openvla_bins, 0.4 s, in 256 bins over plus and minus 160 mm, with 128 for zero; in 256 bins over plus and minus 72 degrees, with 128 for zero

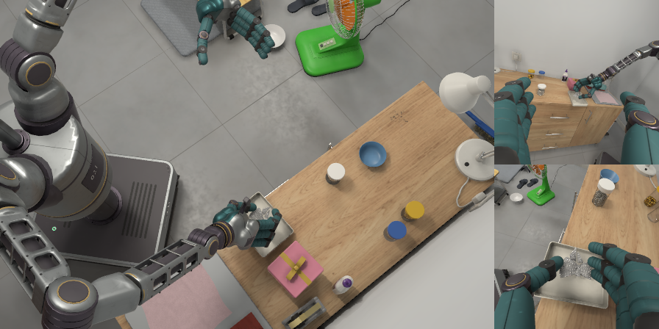R 49 180 1740, 52 -16 84, 77 51 -38, 56, tips 0 -46 232, 37 38 234, 0 38 234, -37 48 235. L -40 -379 1646, 35 91 -23, -89 25 -38, 202, tips 0 120 232, 37 -117 234, 0 -117 234, -37 -117 234. Camera 1796, -2 -31 -95

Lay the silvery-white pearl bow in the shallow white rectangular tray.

133 142 135 128 128 128 73 128 125 129 128 130 129 128 130 129 128 129 128 128 128 128 128 128 128 255 128 128 128 128 128 128 128 128 128 128 128 128
